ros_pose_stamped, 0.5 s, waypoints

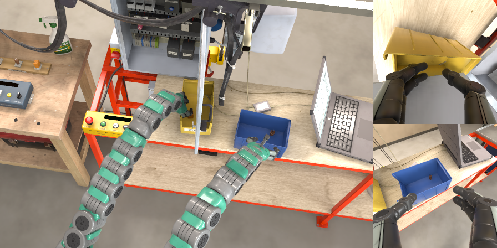R 778 -359 1185, 69 -20 -70, -27 -96 1, 72, tips 0 -45 145, 12 44 146, -12 44 147. L 893 26 1092, 51 -16 -85, 77 52 36, 28, tips 0 23 146, 12 -22 147, -12 -22 147. Camera -39 -298 2731, 45 16 -88, 36 -93 2
right_pose: {position: {x: 0.7775, y: -0.3588, z: 1.1848}, orientation: {x: 0.913, y: -0.125, z: 0.385, w: 0.055}}
right_gripper: {position: 0.0717}
right_thumb: {thumb_x: 0.0000, thumb_y: -0.0449, thumb_z: 0.1452}
right_index: {index_x: 0.0115, index_y: 0.0435, index_z: 0.1462}
right_middle: {middle_x: -0.0115, middle_y: 0.0441, middle_z: 0.1465}
left_pose: {position: {x: 0.8926, y: 0.0261, z: 1.0920}, orientation: {x: 0.485, y: 0.829, z: 0.060, w: 0.271}}
left_gripper: {position: 0.0281}
left_thumb: {thumb_x: 0.0000, thumb_y: 0.0230, thumb_z: 0.1456}
left_index: {index_x: 0.0115, index_y: -0.0222, index_z: 0.1470}
left_middle: {middle_x: -0.0115, middle_y: -0.0221, middle_z: 0.1467}

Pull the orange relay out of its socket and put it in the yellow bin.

right_pose: {position: {x: 0.7774, y: -0.3589, z: 1.1848}, orientation: {x: 0.913, y: -0.125, z: 0.385, w: 0.056}}
right_gripper: {position: 0.0723}
right_thumb: {thumb_x: 0.0000, thumb_y: -0.0452, thumb_z: 0.1452}
right_index: {index_x: 0.0115, index_y: 0.0439, index_z: 0.1462}
right_middle: {middle_x: -0.0115, middle_y: 0.0447, middle_z: 0.1465}
left_pose: {position: {x: 0.8378, y: 0.0628, z: 1.1790}, orientation: {x: 0.454, y: 0.822, z: 0.085, w: 0.332}}
left_gripper: {position: 0.0396}
left_thumb: {thumb_x: 0.0000, thumb_y: 0.0268, thumb_z: 0.1457}
left_index: {index_x: 0.0115, index_y: -0.0258, index_z: 0.1470}
left_middle: {middle_x: -0.0115, middle_y: -0.0256, middle_z: 0.1468}
